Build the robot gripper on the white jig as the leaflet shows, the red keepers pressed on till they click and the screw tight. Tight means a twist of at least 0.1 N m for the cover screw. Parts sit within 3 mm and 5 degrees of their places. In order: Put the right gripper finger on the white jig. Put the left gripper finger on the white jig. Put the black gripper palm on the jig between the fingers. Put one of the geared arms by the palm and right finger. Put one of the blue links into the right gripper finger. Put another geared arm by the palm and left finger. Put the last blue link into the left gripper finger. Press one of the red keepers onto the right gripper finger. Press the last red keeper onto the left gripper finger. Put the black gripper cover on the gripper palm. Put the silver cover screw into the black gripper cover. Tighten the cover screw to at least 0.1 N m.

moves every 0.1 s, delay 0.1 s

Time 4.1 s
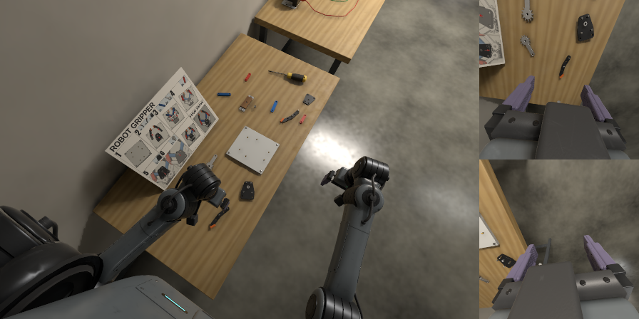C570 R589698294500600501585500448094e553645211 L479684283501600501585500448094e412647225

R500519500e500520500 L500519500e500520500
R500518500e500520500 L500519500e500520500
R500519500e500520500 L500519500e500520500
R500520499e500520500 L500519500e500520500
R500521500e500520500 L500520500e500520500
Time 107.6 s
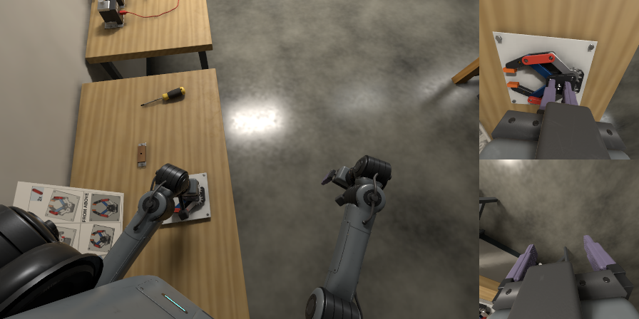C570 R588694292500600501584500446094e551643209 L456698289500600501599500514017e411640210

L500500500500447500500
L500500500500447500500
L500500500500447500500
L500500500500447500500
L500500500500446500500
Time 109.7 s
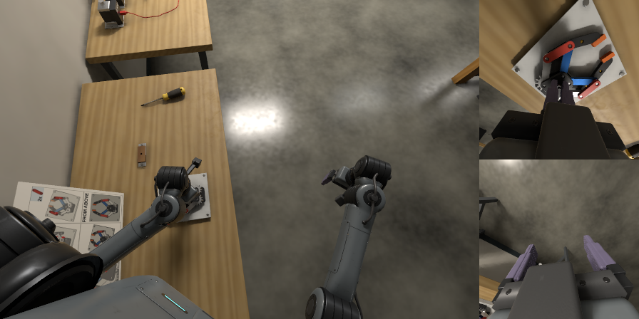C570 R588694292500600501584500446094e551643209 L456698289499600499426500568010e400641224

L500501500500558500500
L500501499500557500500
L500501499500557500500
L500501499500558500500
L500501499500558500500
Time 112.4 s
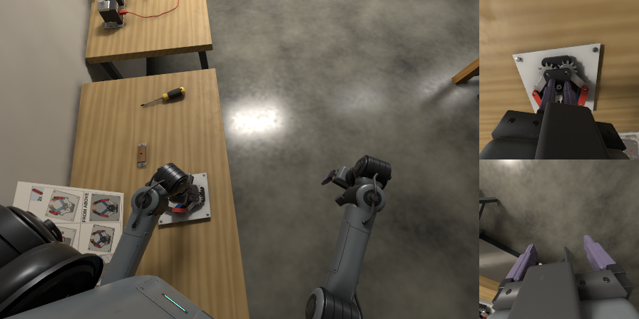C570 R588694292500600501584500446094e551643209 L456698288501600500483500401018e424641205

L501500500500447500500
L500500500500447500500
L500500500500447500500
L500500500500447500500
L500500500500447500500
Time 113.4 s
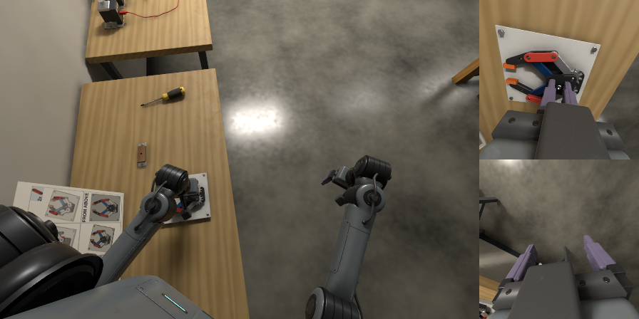C570 R588694292500600501584500446094e551643209 L456698289500600501598500522018e409641212

L500500501500447500500
L500500501500447500500
L501500500500447500500
L500500499500447500500
L500500500500447500500
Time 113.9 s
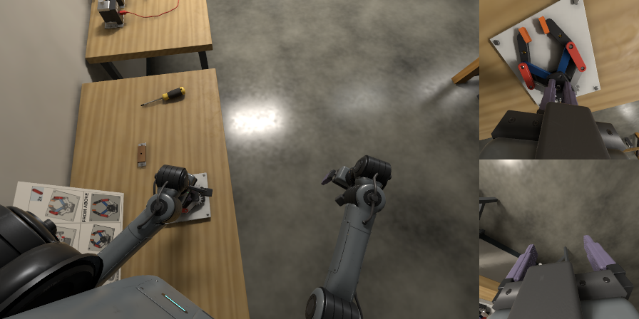C570 R588694292500600501584500446094e551643209 L456698289499600500533500594018e403641219

L500500500500447500500
L500500500500447500500
L500500500500451500483
L500500500500470500500
L500500500500490500500
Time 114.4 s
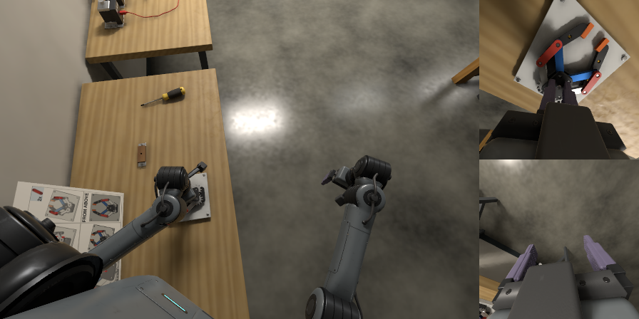C570 R588694292500600501584500446094e551643209 L456698289499600500439500579018e399642227

hold
hold
hold
hold
hold
L500500500500523500500
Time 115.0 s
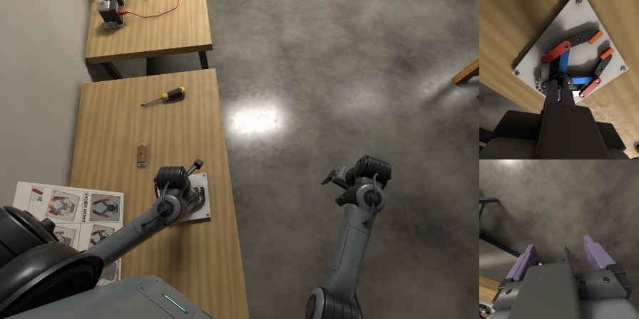C570 R588694292500600501584500446094e551643209 L456698289499600500432500573010e399642228

L500500500500545500500
L500500499500553500500
L500500499500554500500
L500500500500553500500
L500500499500553500500
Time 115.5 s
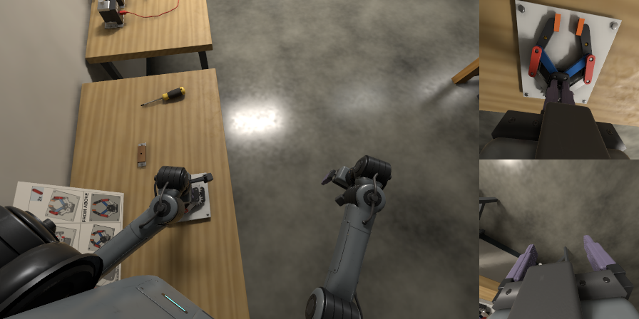C570 R588694292500600501584500446094e551643209 L456698289499600500501500600010e401641221

L500500499500554500500
L500500499500554500500
L499500500500553500500
L499500500500553500500
L499500500500554500500
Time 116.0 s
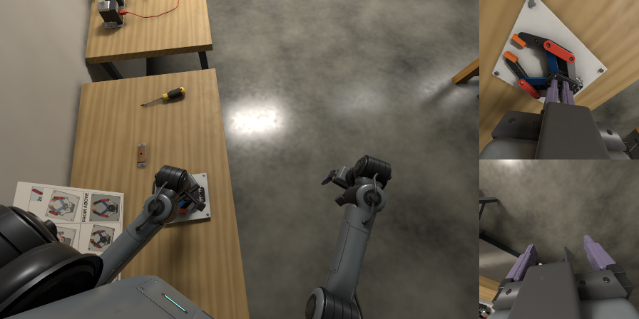C570 R588694292500600501584500446094e551643209 L456698289500600501585500552010e407641214

L499500499500554500500
L500500499500553500500
L499500500500553500500
L499500500500554500500
L499500500500554500500
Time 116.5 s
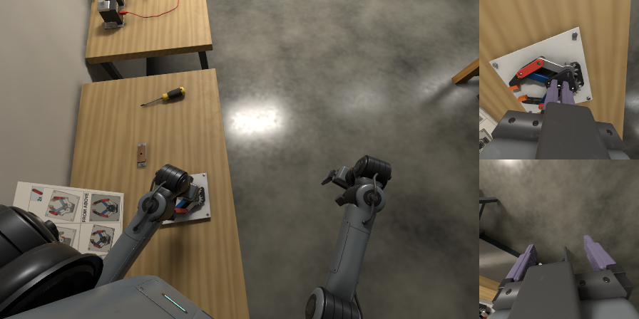C570 R588694292500600501584500446094e551643209 L456698288501600501593500463010e413640208

L499500500500553500500
L499500500500553501500
L499500500500554501500
L499500500500554500500
L499500500500553500500e512501498
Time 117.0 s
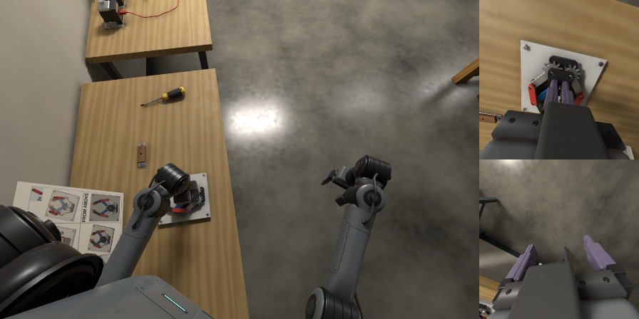C570 R588694292500600501584500446094e551643209 L456698288501600500506500400010e421641206

L499500500500549500514e503501500
L499500500500531500507
hold
hold
hold
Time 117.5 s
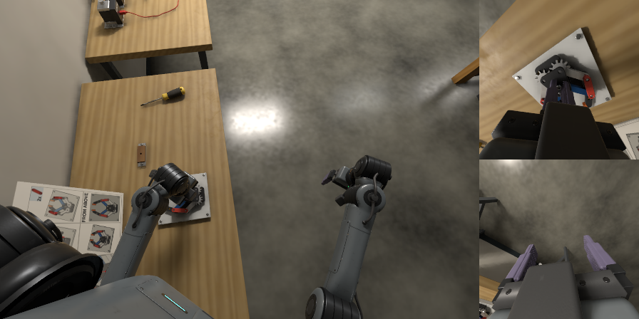C570 R587693292500600501585500447094e550643210 L454698288501600499442500418017e423640204

L501499501500500500500
hold
hold
hold
L501500500500476500500
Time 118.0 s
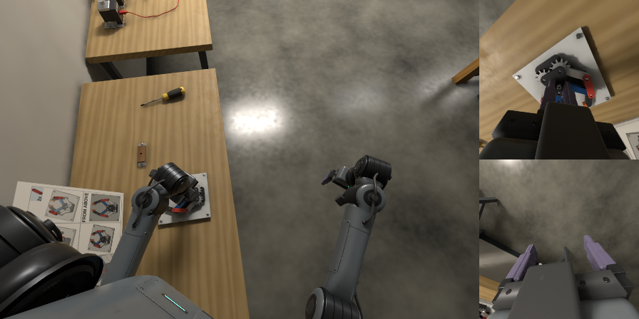C570 R587693292500600501585500447094e550643210 L454698288501600499442500418017e423641205

L501500500500453500500
L500500500500446500500
L500501499500445500500
L500500500500444500500
L500500500500444500500
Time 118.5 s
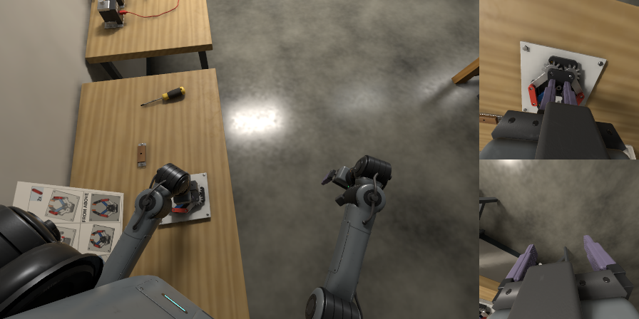C570 R587693292500600501585500447094e550643210 L455698288501600500526500403017e417640206

L500500500500445500500
L500500500500445500500
L500500500500445500500
L500500500500445500500
L500500500500445500500
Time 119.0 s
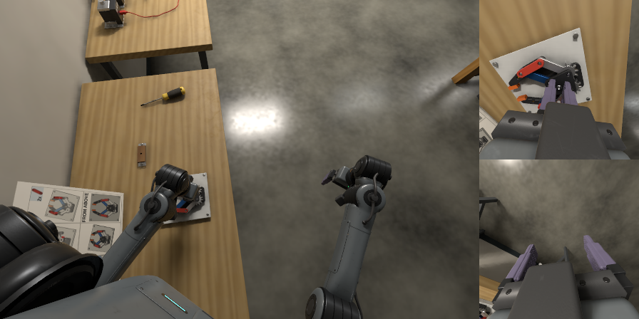C570 R587693292500600501585500447094e550643210 L455698288500600501597500475017e409640210

L500500500500445500500
L500500500500445500500
L500500500500445500500
L500500500500445500500
L500500500500444499500
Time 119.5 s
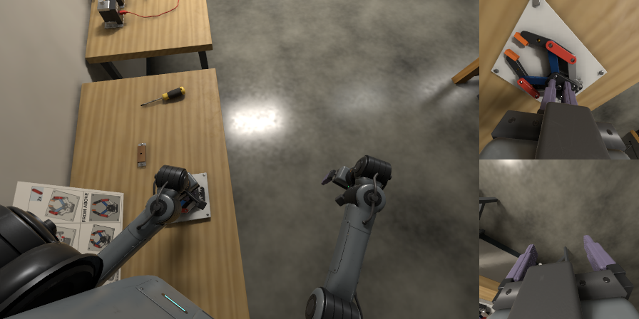C570 R587693292500600501585500447094e550643210 L455698288499600501569500572017e402641217

L500500500500444499500
L501500500500445500500
L500500500499445500500
L499500500499445500500
L501500500500445500500
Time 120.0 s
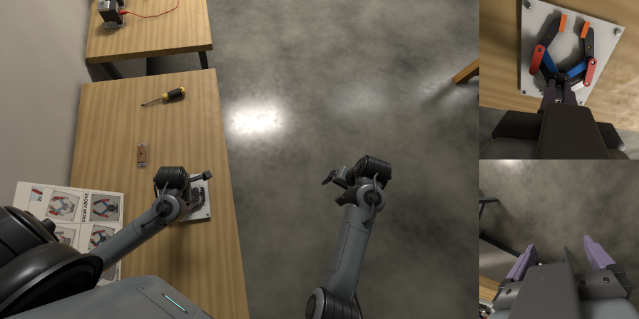C570 R587693292500600501585500447094e550643210 L454698288500600500470500596017e399641224

L500500500500445501500
L500500500500445500500
L500500500500448500483
L500500500500468500500
hold
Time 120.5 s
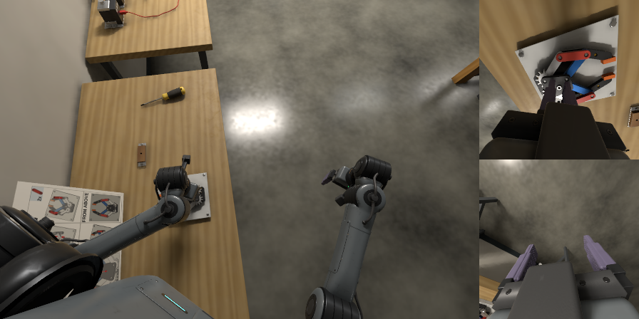C570 R587693292500600501585500447094e550643210 L454698288500600500404500528017e395641234

L500500500499499500500
hold
L500500500500500500500
hold
hold
L500500500500524500500
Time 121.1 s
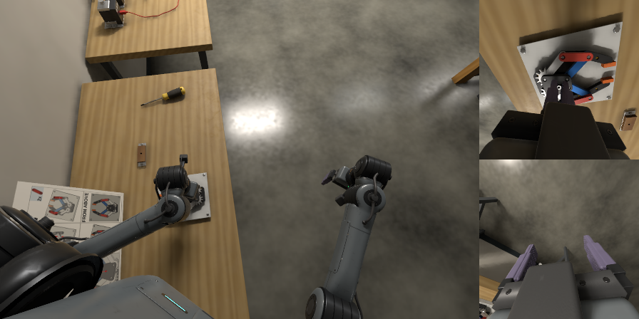C570 R587693292500600501585500447094e550643210 L454698288500600499403500524009e395641235

L500500500500547500500
L500500499500554500500
L500500499500555500500
L501500499500556500500
L501500499500556500500
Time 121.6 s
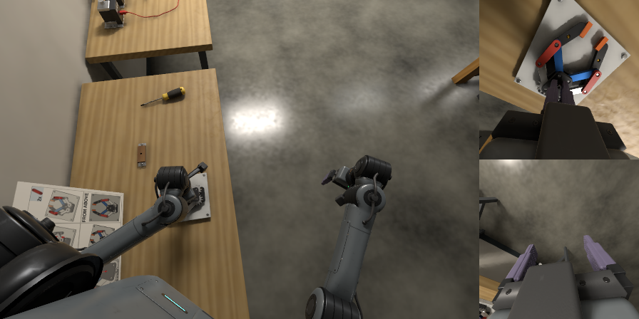C570 R587693292500600501585500447094e550643210 L454698288499600500457500590009e397641228

L500500499500555500500
L500500499500555499500
L500500499500555499500
L500500499500555500500
L500500499500556500500
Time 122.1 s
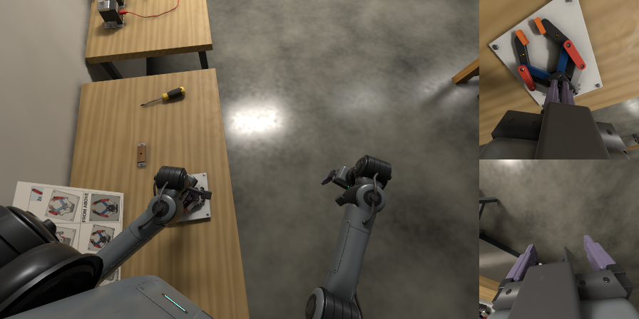C570 R587693292500600501585500447094e550643210 L455698288500600501557499582009e401641219

L500500499500555500500
L499500499500555500500
L499500499500555500500
L499500499500556500500
L499500499500556500500
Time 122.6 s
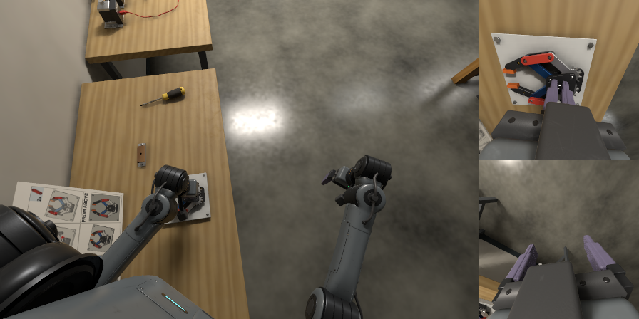C570 R587693292500600501585500447094e550643210 L455698288501600501600500490009e407640211

L500500500500555500500
L500500500500555501500
L500500500500555501500
L499500500500555500500
L499500500500555500500
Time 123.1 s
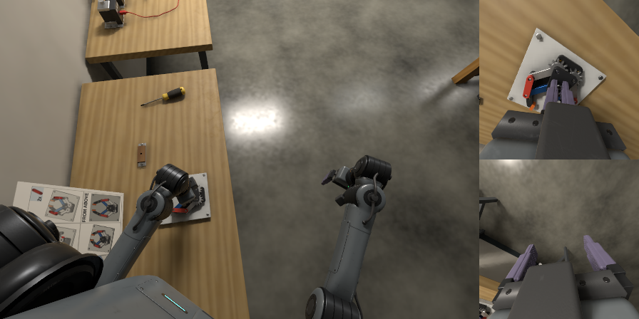C570 R587693292500600501585500447094e550643210 L455698288501600500540500409009e414640207

L500500500500556500500
L500500500500556500500
L500500500500555500500
L500500500500555500500e509500499
L500500500500551500514
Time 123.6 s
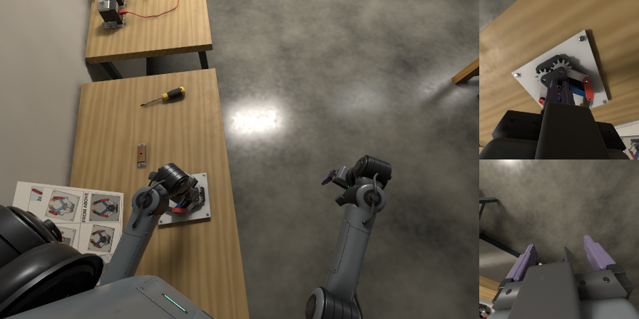C570 R587693292500600501585500447094e550643210 L454698288501600499440500420009e423640205

L500500500500531500508e503500500
L500500500500511500500
hold
hold
hold
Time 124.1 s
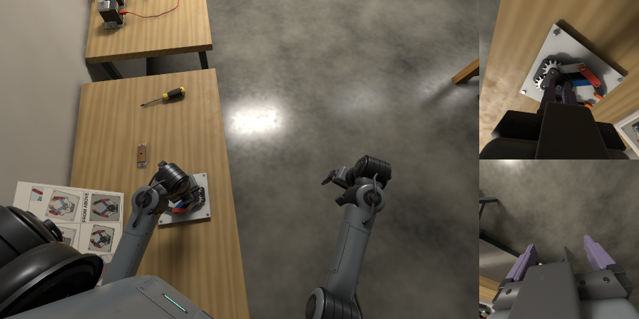C570 R588694292500600501584500446094e551643209 L456698288500600499414500450017e425641205

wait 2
L500499500500476500500
L500499500500453500500
L500499500500445500500
L500500500500444500500
L500500500500444500500
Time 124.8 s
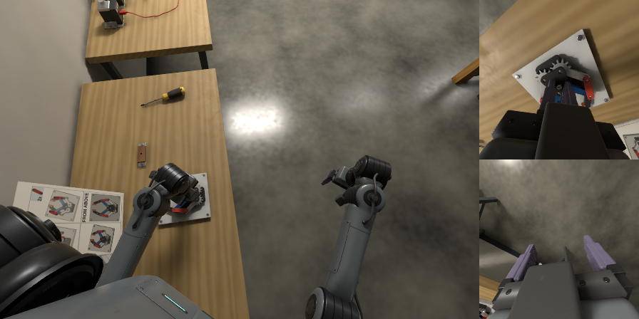C570 R588694292500600501584500446094e551643209 L456698288501600499454500411017e421641206

L500500500500444500500
L500500500500444500500
L500500500500444500500
L500500500500444500500
L500500500500444500500
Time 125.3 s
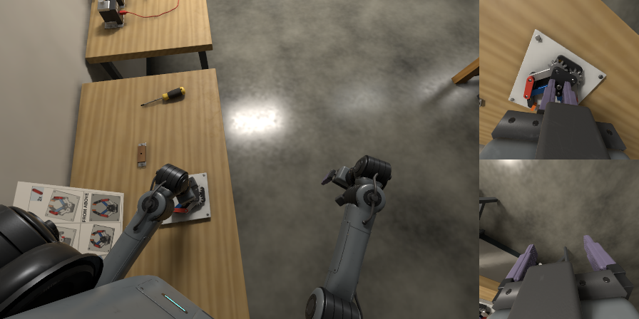C570 R588694292500600501584500446094e551643209 L456698288501600501556500417017e412640209

L500500500500445500500
L500500500500445500500
L500500500500444500500
L500500500500444500500
L500500500500444500500
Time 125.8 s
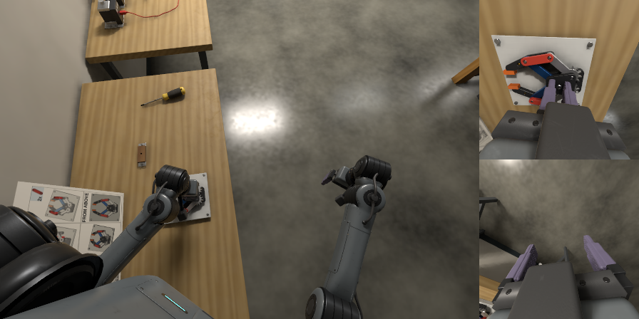C570 R588694292500600501584500446094e551643209 L456698289500600501600500509017e405641215

L500500500500444499500
L500500500500445499500
L500500500499445500500
L500500501499444500500
L500500500500444500500
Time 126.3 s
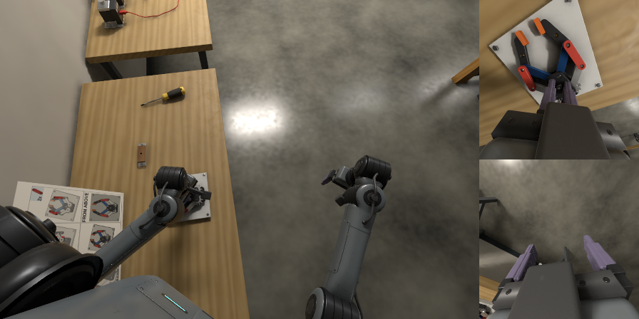C570 R588694292500600501584500446094e551643209 L456698289500600500540500591017e401641222

L500500500500444500500
L500500500500444500500
L500500500500445500500
L500500500499449500483
L500500500499468500500
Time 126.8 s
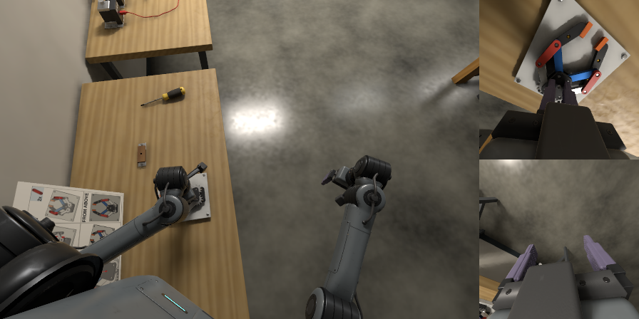C570 R588694292500600501584500446094e551643209 L456698289500600500439500580017e397642231

L500500500500489501500
hold
hold
L500501500500500500500
hold
hold
